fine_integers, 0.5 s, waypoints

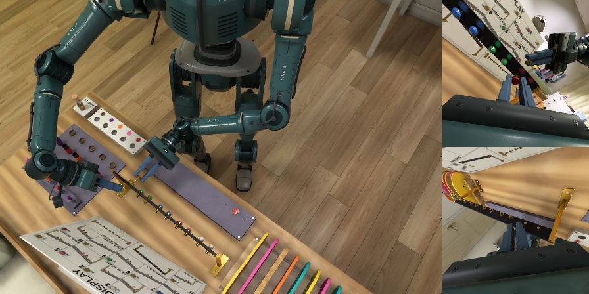R 510 -204 156, -11 67 -73, -35 -71 -61, 6. L 447 -162 114, 87 -49 -8, -36 -73 58, 16. Base. Camera 808 174 1037, -47 -10 -88, -16 99 -3
50969,-20430,15621,-23812,3819,2997,604,44700,-16156,11364,18873,1008,14726,1610,0,0,0

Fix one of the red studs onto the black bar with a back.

51040,-20446,14306,-22846,3398,3637,632,45329,-16942,11388,18006,1169,15226,0,-9,-11,0
